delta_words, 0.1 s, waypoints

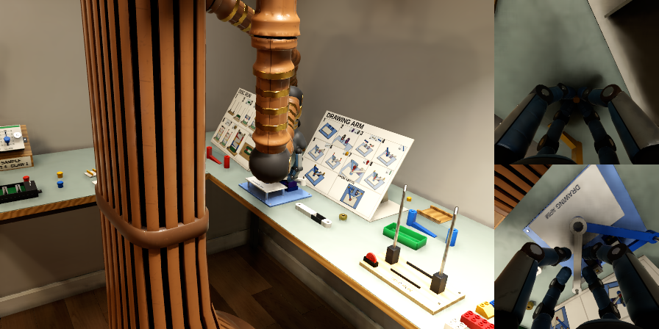R 159 571 1403, 0 100 3, 79 -2 61, 33, tips 0 -26 178, 26 0 179, 0 27 179, -26 0 179. L 201 633 1892, 0 100 0, -77 0 -63, 12, tips 0 15 179, 16 0 179, 0 -16 179, -16 0 179. Base. Camera 652, 1 36 93, 100 -4 0

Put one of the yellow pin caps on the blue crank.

R up 7 tipaway 0 close 1t500500500i500500500m500500499r501499500 L up 1 close 12t500496498i496500498m500506497r505500498 B500500500
